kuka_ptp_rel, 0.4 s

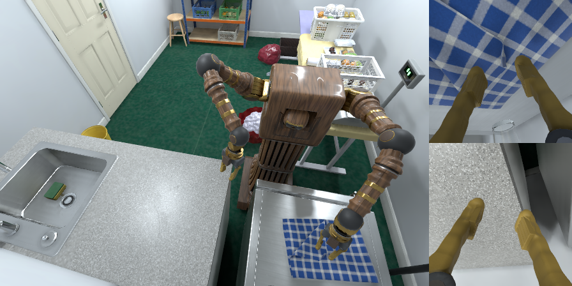R joints 148 35 29 113 -70 -58 86, 469 -283 1043, 21 -15 -97, 57 82 0, 40. L joints 111 7 29 65 -48 -36 1, 654 152 898, 33 -4 -94, 55 82 15, 36. Torso joints 398. Camera 876 -213 1796, -58 -17 -79, -23 97 -4

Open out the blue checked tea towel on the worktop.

L: PTP_REL {A1 5.68, A2 -0.66, A3 0.40, A4 4.28, A5 1.18, A6 -1.99, A7 1.57}
